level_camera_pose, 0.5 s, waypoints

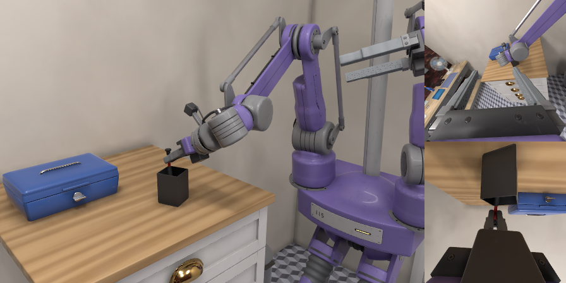R -110 348 932, -61 53 60, -73 -6 -69, 6. L 251 83 695, -90 31 32, 43 43 79, 80. Camera 458, 0 31 95, 100 0 0
R473587483439553560427494431006 L563521424410531532543543579080

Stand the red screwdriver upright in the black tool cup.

R473588483439552560428494431000
